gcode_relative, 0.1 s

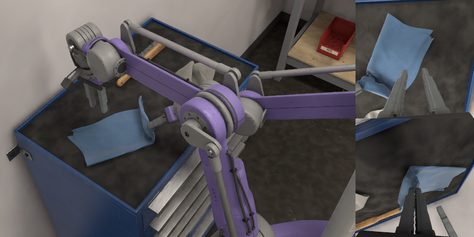R 372 324 1029, 38 52 -77, -43 83 35, 2. L 446 471 1053, 0 -2 -100, 67 75 -2, 30. Camera -391 416 1974, 63 -13 -77, -18 -98 2

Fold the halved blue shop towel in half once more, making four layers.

T1 G91 G1 X0.0 Y0.0 Z0.0 A0.0 B0.0 C0.0 S0.0
T2 G91 G1 X-1.8 Y10.0 Z-0.5 A0.1 B-0.1 C-4.2 S27.4
